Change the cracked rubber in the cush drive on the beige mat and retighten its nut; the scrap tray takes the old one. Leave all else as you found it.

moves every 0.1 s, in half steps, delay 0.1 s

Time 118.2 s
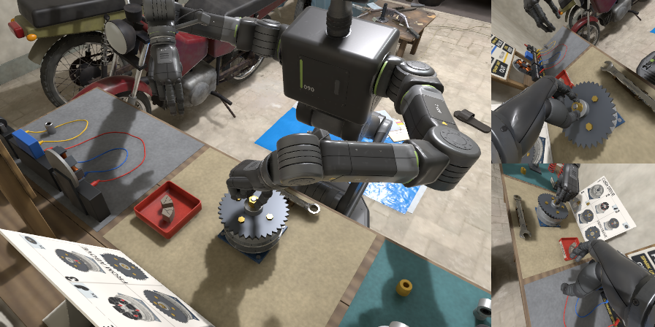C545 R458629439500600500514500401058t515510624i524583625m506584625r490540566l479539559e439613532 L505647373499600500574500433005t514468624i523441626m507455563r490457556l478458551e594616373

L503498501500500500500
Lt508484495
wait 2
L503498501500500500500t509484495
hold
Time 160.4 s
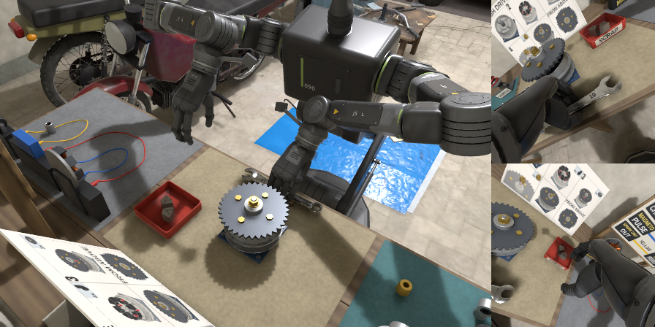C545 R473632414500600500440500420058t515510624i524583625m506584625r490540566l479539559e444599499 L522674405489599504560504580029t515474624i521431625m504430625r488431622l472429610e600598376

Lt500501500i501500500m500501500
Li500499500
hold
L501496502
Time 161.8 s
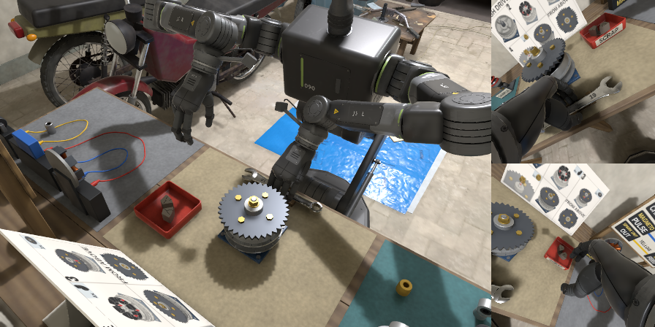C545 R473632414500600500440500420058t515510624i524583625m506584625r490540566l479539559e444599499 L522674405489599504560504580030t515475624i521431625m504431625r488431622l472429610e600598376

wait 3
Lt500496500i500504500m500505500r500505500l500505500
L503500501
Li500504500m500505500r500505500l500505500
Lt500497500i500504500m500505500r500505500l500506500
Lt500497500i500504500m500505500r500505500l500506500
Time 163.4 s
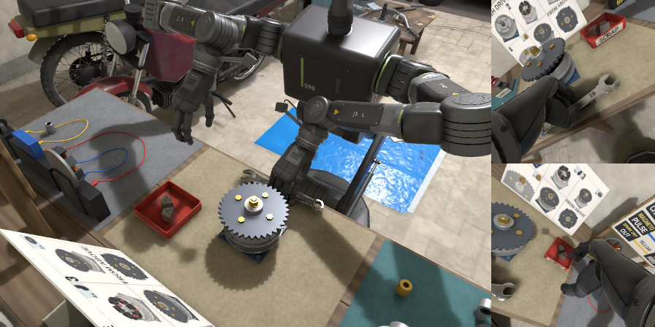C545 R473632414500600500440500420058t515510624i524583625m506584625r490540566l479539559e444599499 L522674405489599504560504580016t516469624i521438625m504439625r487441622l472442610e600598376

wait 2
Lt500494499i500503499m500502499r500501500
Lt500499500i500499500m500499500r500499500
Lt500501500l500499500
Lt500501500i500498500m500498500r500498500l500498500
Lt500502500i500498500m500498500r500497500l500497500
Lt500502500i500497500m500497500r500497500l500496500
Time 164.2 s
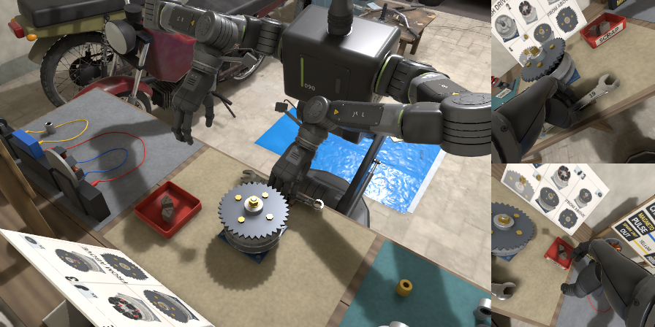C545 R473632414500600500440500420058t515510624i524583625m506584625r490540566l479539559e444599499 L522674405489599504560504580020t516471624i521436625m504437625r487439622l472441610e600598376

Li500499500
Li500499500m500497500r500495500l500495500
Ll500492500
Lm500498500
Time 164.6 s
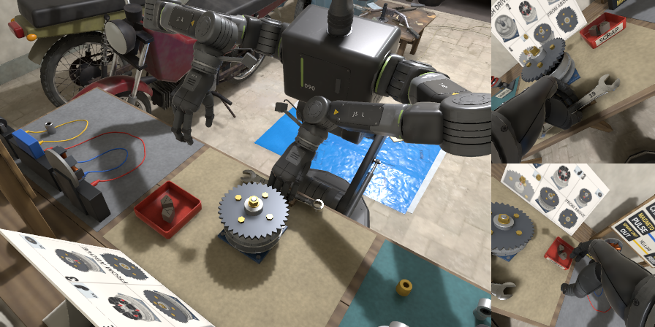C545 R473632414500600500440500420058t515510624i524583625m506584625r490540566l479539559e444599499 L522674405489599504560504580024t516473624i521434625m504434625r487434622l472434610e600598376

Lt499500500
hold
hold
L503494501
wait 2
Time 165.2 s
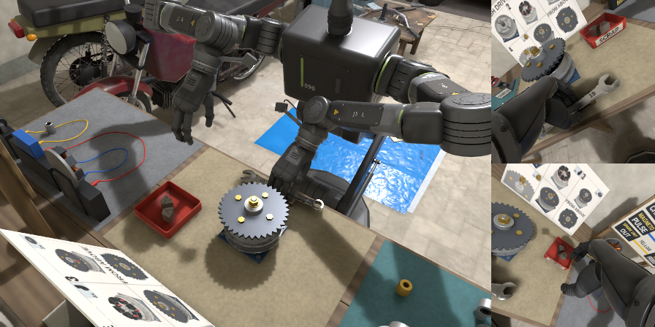C545 R473632414500600500440500420058t515510624i524583625m506584625r490540566l479539559e444599499 L522673405489599504560504580025t515473624i521434625m504433625r487433622l472430610e601598376

hold
L501498502t500497500i500502500m500503500r500503500l500503500
Lt500495500i500505500m500505500r500505500l500506500
Lt500495500m500505500r500505500
Lt500501500i500505500m500506500r500505500l501506500
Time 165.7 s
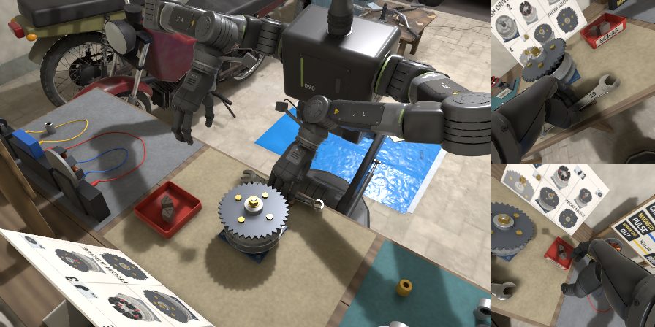C545 R473632414500600500440500420058t515510624i524583625m506584625r490540566l479539559e444599499 L522673405489599504560504580019t515470625i521436625m504437626r487436622l472434610e601597376

Lt500501500i500499500m500506500r500505500l500506500
Lt500497499i500502499m500501499r500505500
Lt501490498i500503499
Lt501486496i500506498m500500498
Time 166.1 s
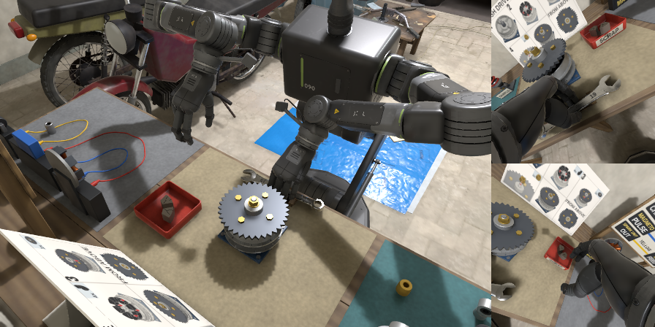C545 R473632414500600500440500420058t515510624i524583625m506584625r490540566l479539559e444599499 L522673405489599504560504580018t515471625i521438625m504440626r487442622l472441610e601597376

Lt501486496i499507498m500502499r500503499
hold
hold
L501494502
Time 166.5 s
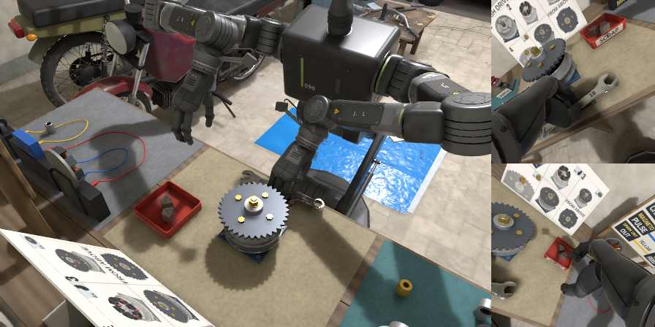C545 R473632414500600500440500420058t515510624i524583625m506584625r490540566l479539559e444599499 L522673405489599504560504580016t515469624i520437625m504439625r487442622l472441610e601598376

L500492500
L500486500e501486506
L503486501
L504488502
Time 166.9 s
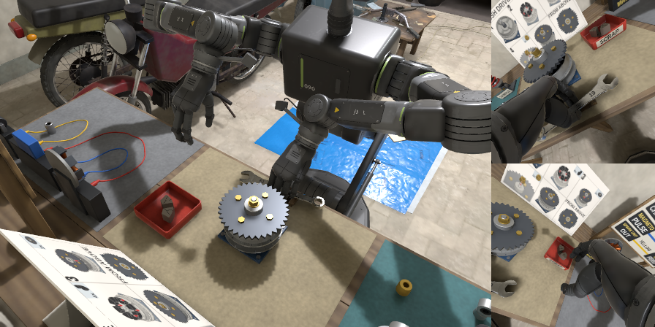C545 R473632414500600500440500420058t515510624i524583625m506584625r490540566l479539559e444599498 L522672405489599504560504580016t515469624i520437625m504439625r487442622l472441610e601596377

hold
hold
hold
Lt499488497i500508498r501503499
L500490500
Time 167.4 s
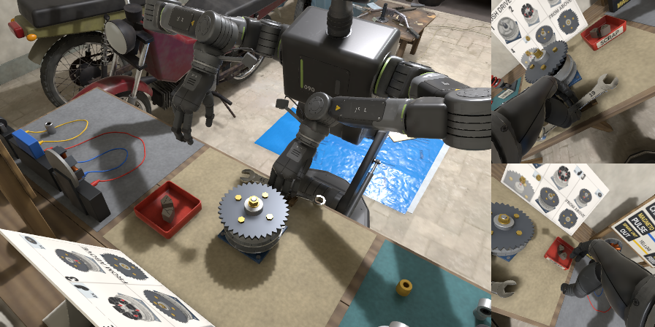C545 R473632414500600500440500420058t515510624i524583625m506584625r490540566l479539559e444599499 L522671405489599504560504580016t515469624i520437625m504439625r487442622l472441610e601595377

L502476499
L502458499
L502440499
L502428499500498500500
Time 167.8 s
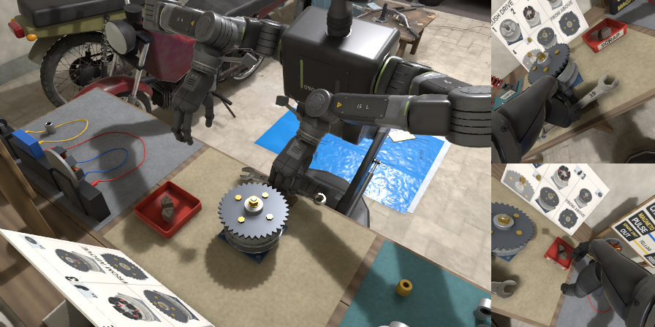C545 R473632414500600500440500420058t515510624i524583625m506584625r490540566l479539559e444599499 L523666405489599504560504580016t515469624i521438626m504439625r487443622l472441610e604592378

L503424498500494500500e523458519
L509424495500486500500
L518428494500474500500
L524438493500464500500
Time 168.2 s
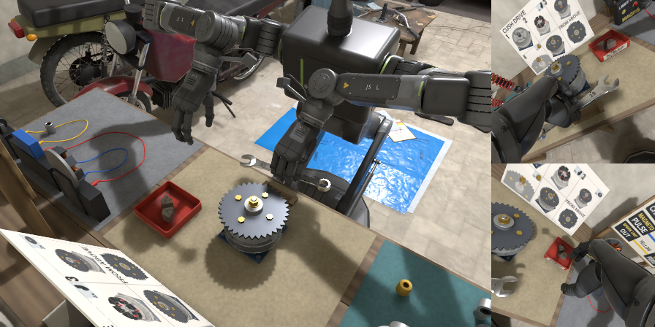C545 R474632414500600500440500420058t515510624i524583625m506584625r490540566l479539559e444599499 L523652404488599503555504584016t515469624i521438626m504439625r488443622l472441610e608584382

L523454491500460500500
L521468488502460499500
L521482488502460499500e490478515
L522490489501460502500e488480514
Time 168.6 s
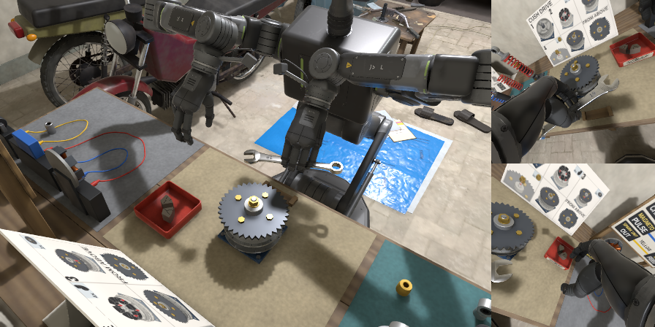C545 R473632414500600500440500420058t515510624i524583625m506584625r490540566l479539559e444599499 L527644402488599501531503595016t515469624i521438626m504439625r488443622l472441610e608579385

L524496490501460502500e487484513
L523498488501460502500e485488509
L522500487502458499500e484492508
L520500486502458499500e484492508
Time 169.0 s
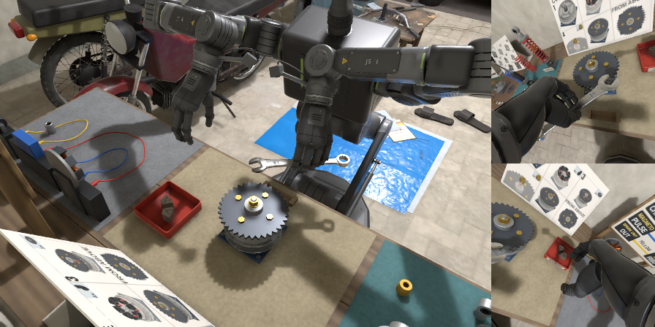C545 R474632414500600500440500420058t515510624i524583625m506584625r490540566l479539559e444599499 L531644399487599498504502600016t515469624i521438626m504439625r488443622l472441610e605576387

L522500487500460500500
L522498487500462500500
L523500488501462502500
L513506487501470502500
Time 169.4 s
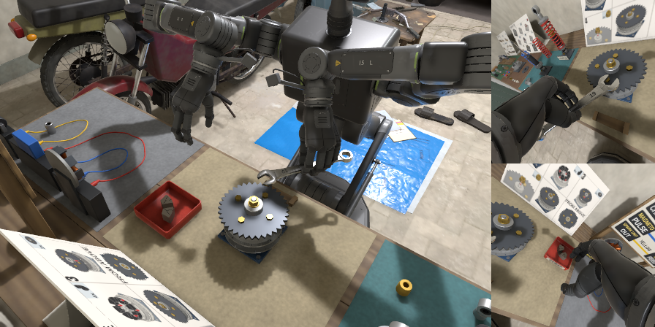C545 R473632414500600500440500420058t515510624i524583625m506584625r490540566l479539559e444599499 L535644396488599496477501597016t515469624i521438626m504439625r488443622l472441610e603575388

L501514486500480500500
L486516485500490500500
L478512487
L481504492500500500500
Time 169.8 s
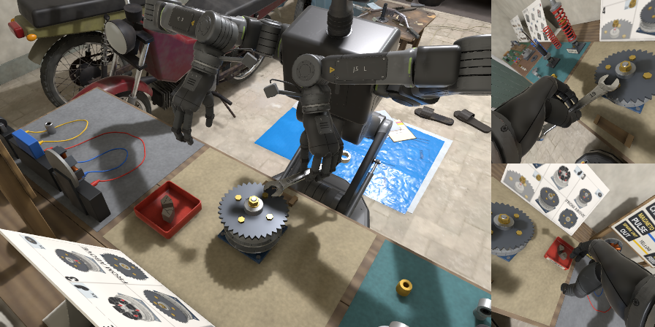C545 R473632414500600500440500420058t515510624i524583625m506584625r490540566l479539559e444599499 L534647392488599495465501594016t515469624i521438626m504439625r488443622l472441610e600577387

L490500499
Lt499488496m501501500
hold
hold
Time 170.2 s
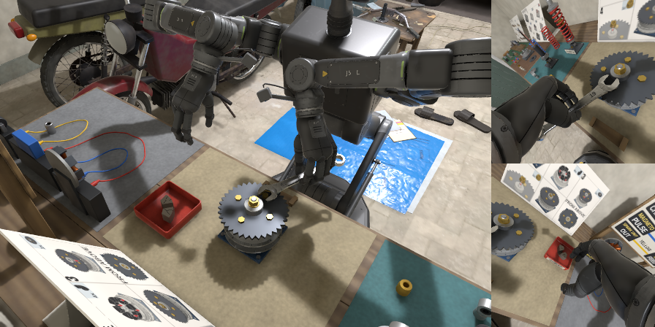C545 R473632414500600500440500420058t515510624i524583625m506584625r490540566l479539559e444599499 L532648392488599495465501594016t515469624i521438626m504439625r488443622l472441610e598577387

L504496500498498504500
L505494497497498507500
L497494495
L490494494
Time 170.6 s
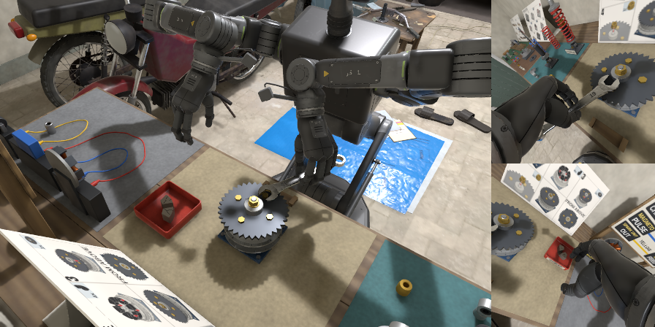C545 R473632414500600500440500420058t515510624i524583625m506584625r490540566l479539559e444599499 L532648391486599494465501594016t515469624i521438626m504439625r487442622l472441610e599577387

L483496494498500501500
L484496493
L490498492
L498498489
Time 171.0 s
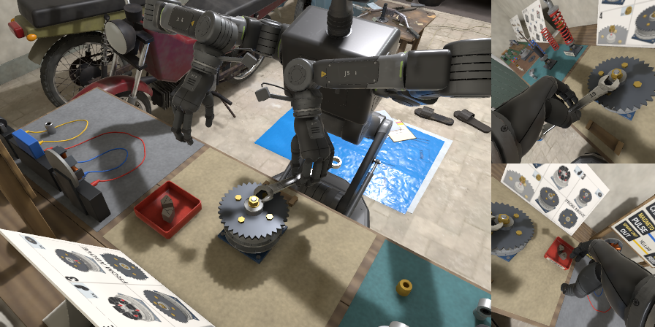C545 R473632414500600500440500420058t515510624i524583625m506584625r490540566l479539559e444599499 L529647390485599493465501593016t515469624i521438626m504439625r487442622l472441610e597578387

L506498487500504500500
L509496483500510500500e523502496
L514496477500520500500e539504491
L516496472500528500500e555512486
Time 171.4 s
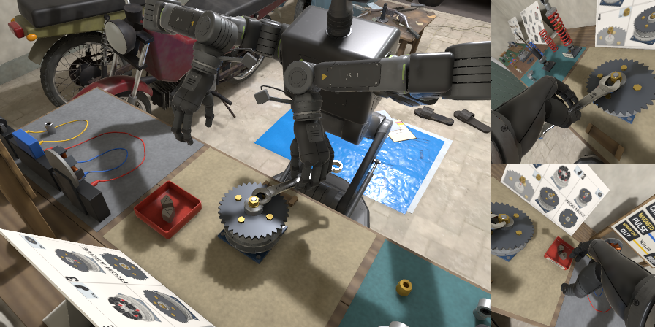C545 R473632414500600500440500420058t515510624i524583625m506584625r490540566l479539559e444599499 L530647387485599494469501595016t514469624i521438625m504439625r487442622l472441610e601578386

L517496466500534500500e562520484
L514500466500536500500e562524484
L509496469499534503500
L506494475499530503500
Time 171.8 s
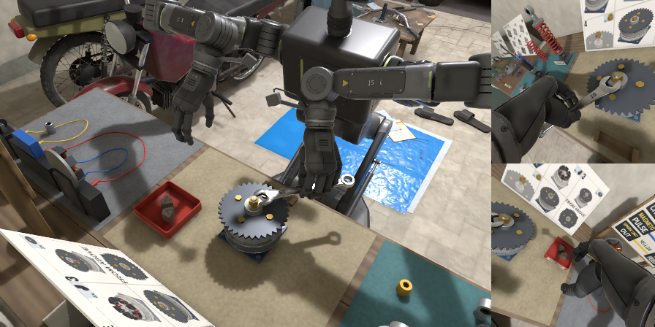C545 R473632414500600500440500420058t515510624i524583625m506584625r490540566l479539559e444599499 L532647380484599497491501600016t514470624i521438625m504439625r487442622l472441610e613582383

L503496482500522500500
L499496487500514500500
hold
L497496499498502501500t502488497i500507498m499501500r500504498
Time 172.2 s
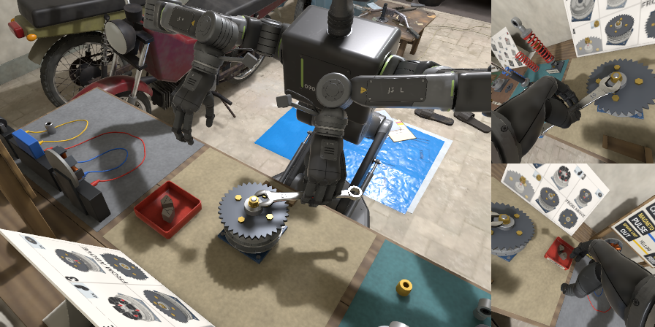C545 R474632414500600500440500420058t515510624i524583625m506584625r490540566l479539559e444599499 L533647377484599500505501600016t513470624i521438625m504439625r487442622l472441610e618585382

hold
hold
hold
L498496508501494502500
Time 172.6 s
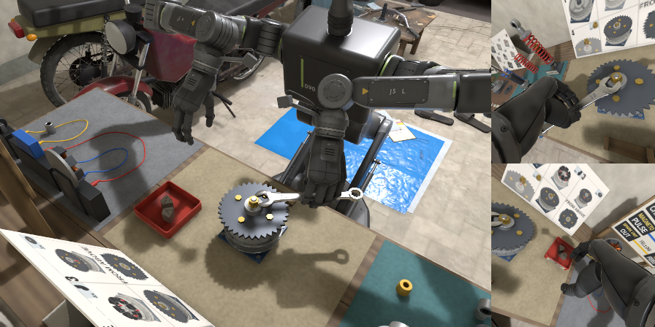C545 R474632414500600500440500420058t515510624i524583625m506584625r490540566l479539559e444599499 L533647377484599499505502600016t513470624i521439625m503439626r487442622l472441610e618585382

L498496513499490503500
L499496517499486503500
L499496517499484503500
L498496515501484502500
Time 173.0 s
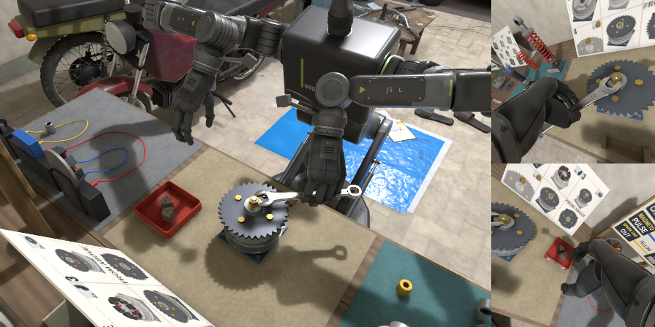C545 R474632414500600500440500420058t515510624i524583625m506584625r490540566l479539559e444599499 L533647379483598498499502600016t514470624i521439625m503439626r487442622l472441610e615584383

L497496514500484500500
L497498511500484500500
L498498508500488500500
L498498501
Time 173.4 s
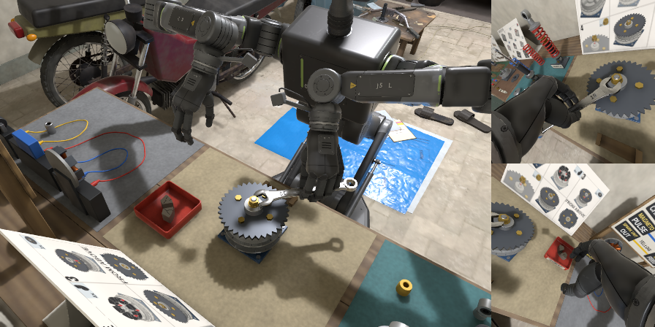C545 R474632414500600500440500420058t515510624i524583625m506584625r490540566l479539559e444599499 L532647381482598497489501599016t514470624i521439625m503439626r487442622l472441610e611582383

L498496497500504500500
L498496492500508500500t503487497i500506498r501503499
L501498502500498500500
hold
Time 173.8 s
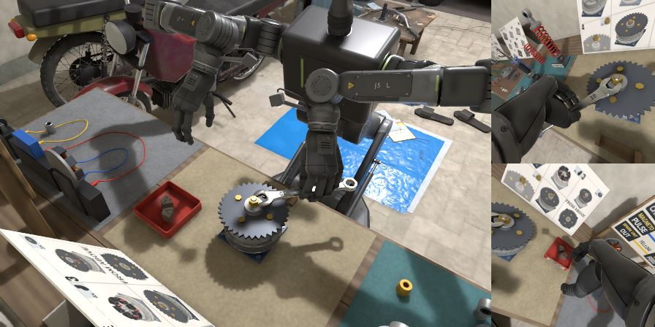C545 R474632414500600500440500420058t515510624i524583625m506584625r490540566l479539559e444599499 L532647380483598497490501600016t513470625i521439625m503439626r487442622l472441610e612583383

hold
hold
hold
hold
hold
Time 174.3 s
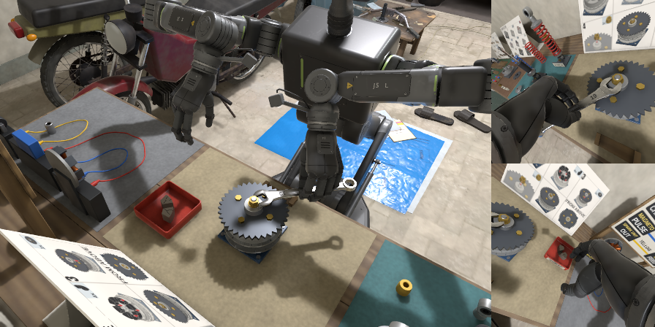C545 R474632414500600500440500420058t515510624i524583625m506584625r490540566l479539559e444599499 L532647381483598497487501599016t514470625i521439625m503439626r487442622l472441610e611583383

L501496497499504503500t504487496
L500494493499508505500
L499494491498512504500
L497496488499512503500
L495498487500512500500
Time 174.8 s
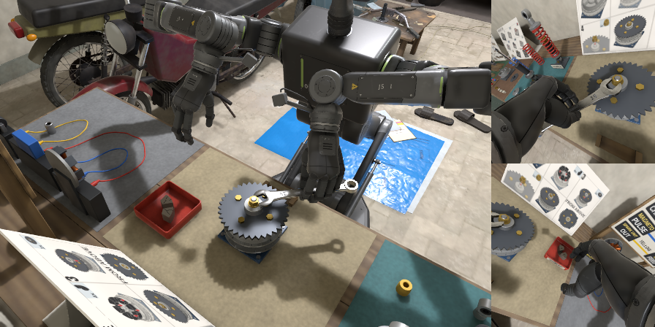C545 R474632414500600500440500420058t515510624i524583625m506584625r490540566l479539559e444599499 L532647379481598497493502600016t514470624i521439625m503439626r487442622l472441610e614584382

L500496504500496500500
hold
hold
hold
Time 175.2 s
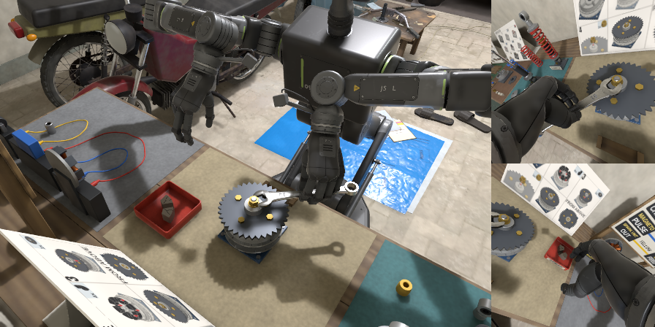C545 R473632413500600500440500420058t515510624i524583625m506584625r490540566l479539559e444599499 L532647379481598497492502600016t515470624i521439625m503439626r487442622l472441610e614584382

hold
hold
L500498500500502500500
L498500497500506500500
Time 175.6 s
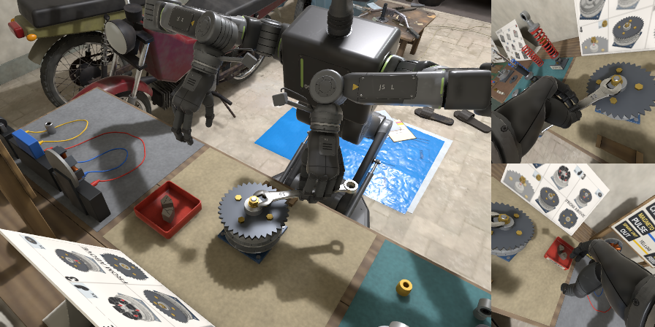C545 R473632414500600500440500420058t515510624i524583625m506584625r490540566l479539559e444599499 L532647379481598497493502600016t515470624i521439625m503439626r487442622l472441610e614584382

L498500492501510497500
L496500489501510497500
L493498488501510497500
L491500489501508497500
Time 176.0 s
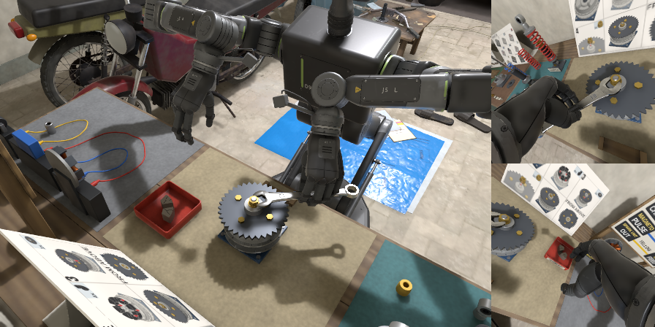C545 R474632414500600500440500420058t515510624i524583625m506584625r490540566l479539559e444599499 L531648377482598498499501600016t515470624i521439625m503439626r487442622l472441610e615585382

L489498490500508496500
L489498493500506496500
L491496496500504496500
L492496498501502497500
